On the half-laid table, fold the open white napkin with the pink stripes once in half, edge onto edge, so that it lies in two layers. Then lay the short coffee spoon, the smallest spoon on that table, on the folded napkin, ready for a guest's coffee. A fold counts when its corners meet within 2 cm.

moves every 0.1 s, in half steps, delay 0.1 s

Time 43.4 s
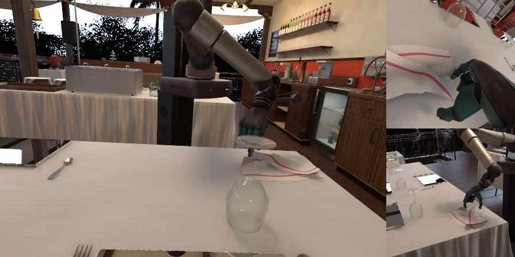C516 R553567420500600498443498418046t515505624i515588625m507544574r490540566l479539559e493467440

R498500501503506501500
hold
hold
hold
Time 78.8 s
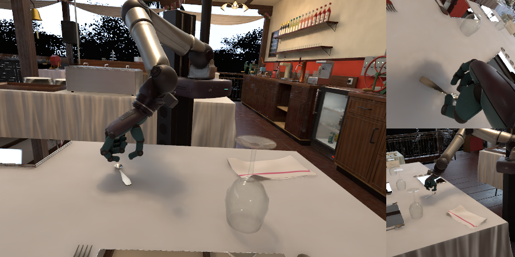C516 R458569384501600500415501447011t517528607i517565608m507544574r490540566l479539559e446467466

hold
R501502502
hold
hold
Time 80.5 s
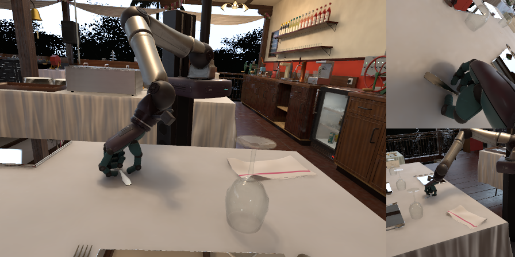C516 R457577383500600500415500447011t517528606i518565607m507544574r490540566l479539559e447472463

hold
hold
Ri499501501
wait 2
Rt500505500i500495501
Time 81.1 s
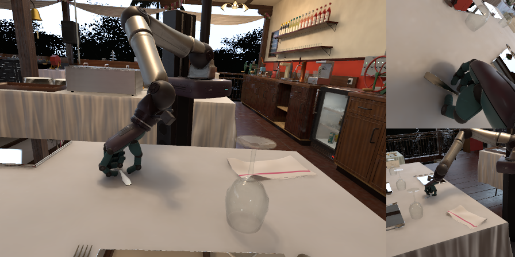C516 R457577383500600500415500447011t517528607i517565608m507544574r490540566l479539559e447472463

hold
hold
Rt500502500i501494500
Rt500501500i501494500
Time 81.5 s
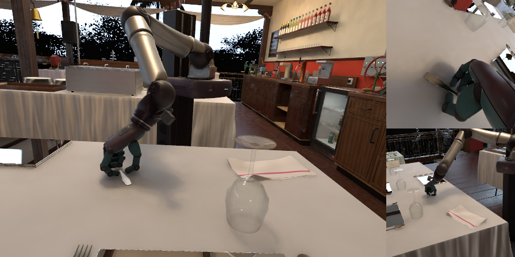C516 R457577383500600500415500447005t517532607i518561608m507543574r490540566l479539559e447472463

R501500502t500502500
Rt500503500i500495500
Rt500499499i500499499
Rt501501498i501497498m500500498r500500499l500500499
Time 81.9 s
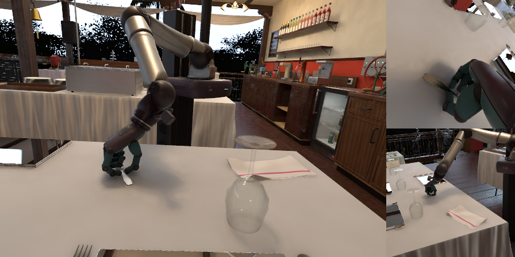C516 R457577383500600500415500447001t517534607i518556609m507543574r490540566l479539559e447472463

Rt501503497i501496497m500500497r500500497l501500497
Rm500500497
Rm500500497r500500497
Rm500500497r500500497l500500498
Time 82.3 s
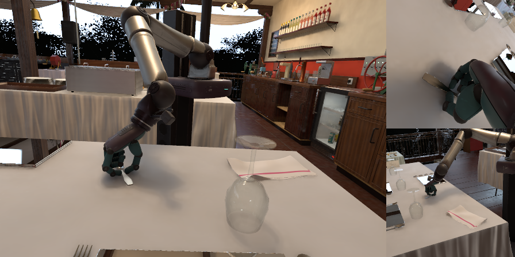C516 R457577383500600500415500447001t518534606i519556608m507544571r490540563l479539557e447472463

Rm500500497l500500498
Rm500500497r500500497l500500498
Rm500500497r500500497l500501498
hold
R501496502m500500497r500501498l500501498
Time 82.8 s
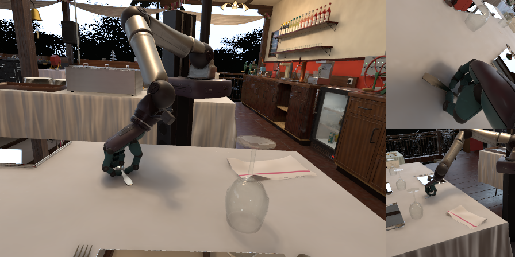C516 R457577383500600500415500447001t518534606i519556608m507544567r490540559l479540554e447472463

R501488502
R501478502
R501472502m500501499r499501499l500501499
R501466502
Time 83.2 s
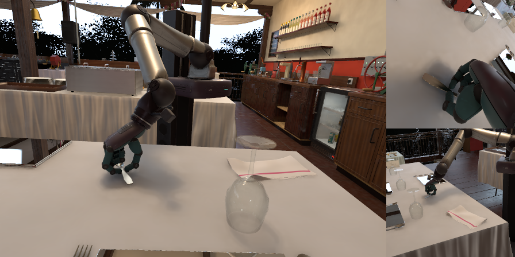C516 R457575383500600500415500447001t518534606i519556608m507544565r490541558l479540552e447471464

R500460500
R500452500
R501452502
R501460502
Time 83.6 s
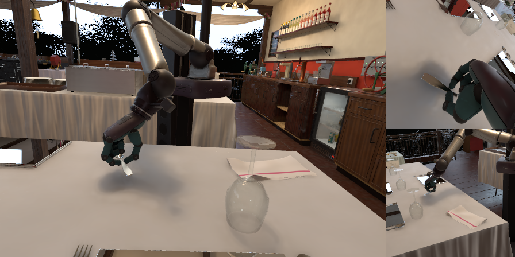C516 R457569383500600500415500447001t518534606i519556608m507545564r490541557l478541552e447467465

R501476502
hold
hold
hold
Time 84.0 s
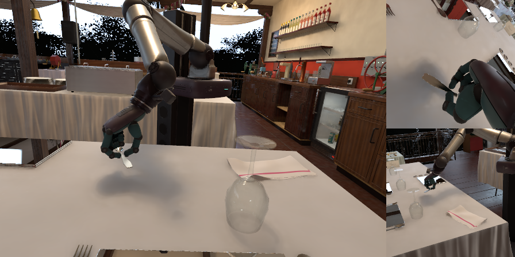C516 R457565383500600500415500447001t518534606i519556608m507545564r490541557l478541552e447463467

R540498510500486500500e502498499
R581498518500472500500e507492497
R618496523500460500500e515486493
R631496526500456500500e520486486
R635496527500454500500e524484485
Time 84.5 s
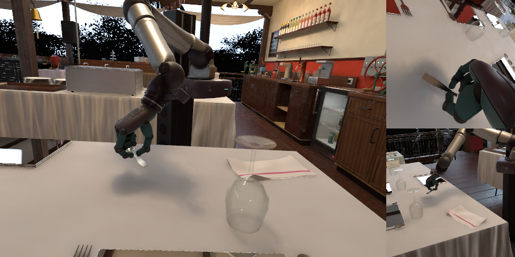C516 R467565385500600500423500437001t518534606i519556608m507545564r490541557l478541552e448462466

R635496527500454500500e526490479
R638496528500454500500e529494476
R638496528500454500500e532496474
R638496528500454500500e535498471
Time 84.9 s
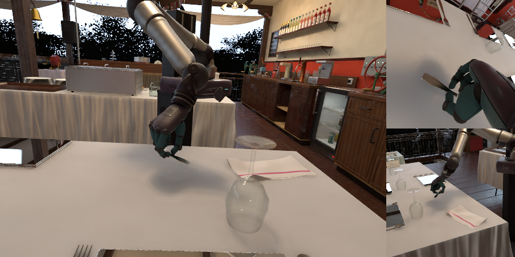C516 R489564389500600500442500419001t518534606i519556608m507545564r490541557l478541552e453460463

R636496528499454498500e537500470
R636496528499454498500e541500468
R636498528499454498500t499502499i501495498r500501500e543506465
R636498528500454500500e547508463
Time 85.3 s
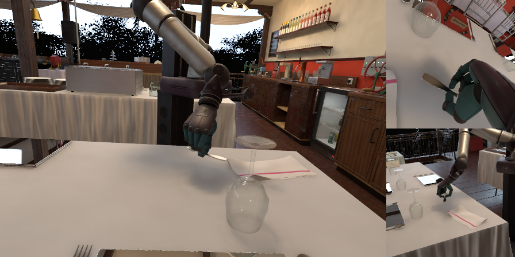C516 R512564393500600500465500406001t518534606i519556608m507545564r490541557l478541552e459460458

R636496528500454500500e551510463
R636496528500454500500e554510464
R636496528499454498500e559510465
R635496527499454498500e559512465
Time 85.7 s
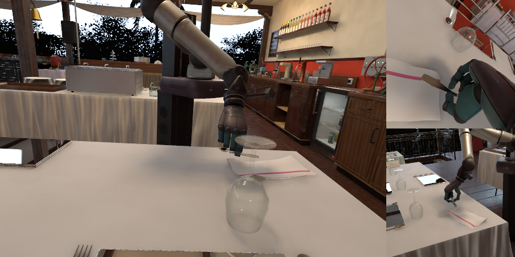C516 R535564397500600500492500400001t517534607i519555608m507545564r490542557l478541552e467461452

R631500526500454500500e563514465
R614516523500462500500e559526465
R588534519500470500500e549538467
R554548513499482498500
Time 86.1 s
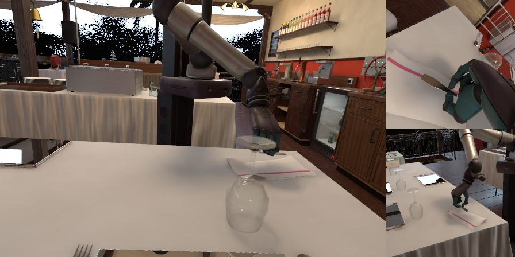C516 R557564401499600500517500402001t517534607i519555608m507545564r490542557l478541552e478464446

R525552506
R506548504
R501538502
R499524503
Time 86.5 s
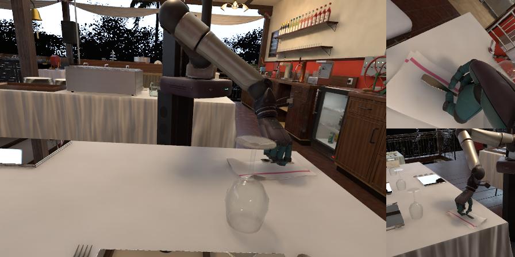C516 R564572402500600500525500403001t517534607i519555608m507545564r490542557l478541552e482471442

R499510503500500500500
hold
hold
Ri500497498
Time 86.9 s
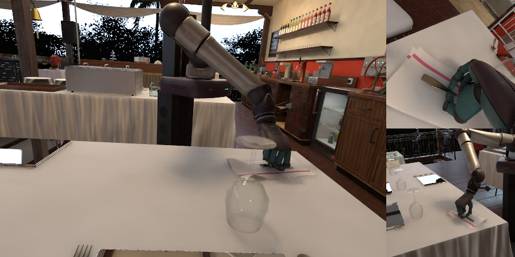C516 R564576403500600500525500403001t517534607i519555608m507545564r490542557l478541552e483473441

Rt500501499i500499499
Rt500499500i500501500
R500498500t500496501i500503500
hold
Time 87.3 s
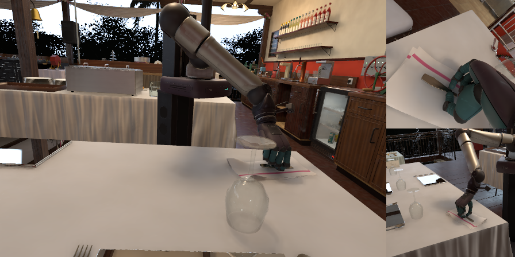C516 R564576403500600500525500403002t517533607i519556608m507545564r490542557l478541552e483473441

Rt501500500i499505500m500499503r500500502l500499502
Rt500500499i499506500m500500506r500500504l501498503
Rt500500499r500499504l501497504
Rm499500506l501498503
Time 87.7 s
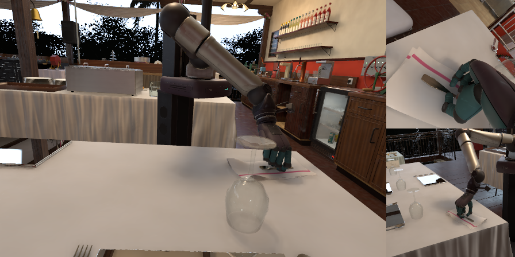C516 R564576402500600500525500403006t518531607i518562608m507544568r490542560l478540554e483473441

Rm499499505r500500502l501499503
Rt500497500i500502500r500500502l500500502
R499496503m500500502r500500502
R498492501t500497500i500503500r500500502l500500501
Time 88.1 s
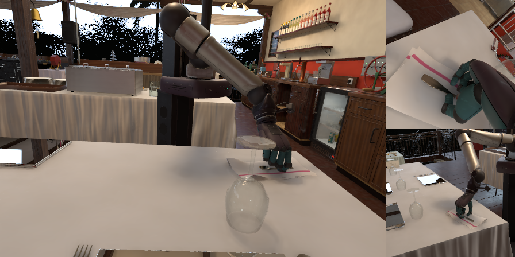C516 R564576402500600500525500403009t517529606i518564608m506543573r490541563l479538557e483473441

R498478501r500500502l500500501e494488505
R498460501t499497500i499504500l500500501e492474510
R499434503r500499501l500501501e490454518
R499414503t499495500i499505500r500499501e489438525
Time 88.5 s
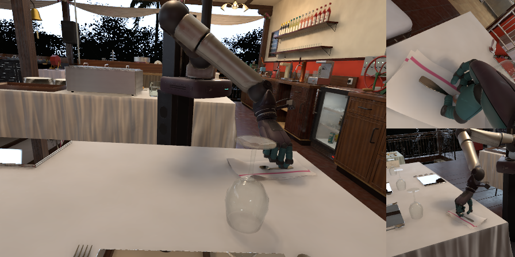C516 R564572402500600500525500403015t517526606i517568608m506544574r490541565l478538559e482471442

R501400502e492426530
R501396502t500495500i500505499e492424535
R501398502i500503499e492430536
R501408502e492440535
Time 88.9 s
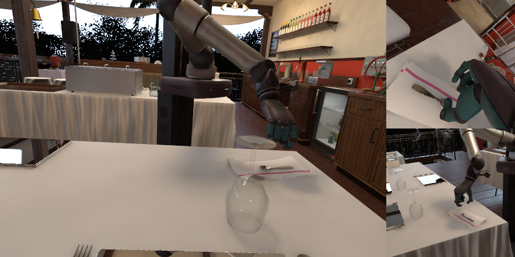C516 R564556402500600500525500403022t516521606i517573608m506544574r490540566l478539559e481460446

R499438503
R499468503
hold
hold
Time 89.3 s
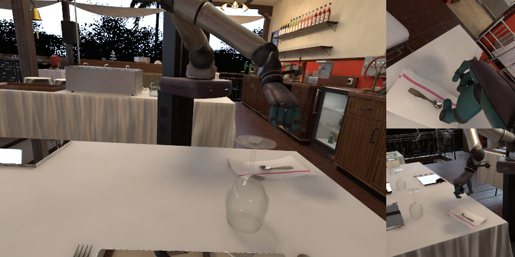C516 R564546402500600500525500403024t517520606i517574607m506544574r490540566l478539559e479452451

hold
R499498503
hold
hold
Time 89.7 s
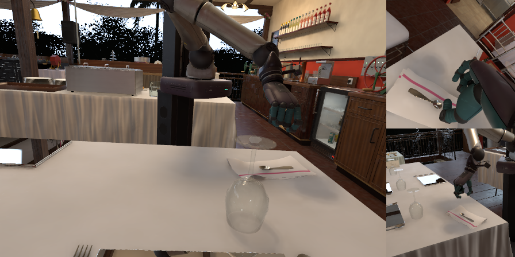C516 R564546402500600500525500403024t517520606i517574607m506544574r490540566l478539559e479452451

hold
hold
hold
hold
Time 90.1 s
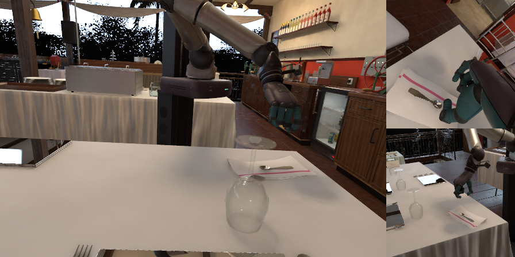C516 R564546402500600500525500403024t517520606i517574607m506544574r490540566l478539559e479452451

done
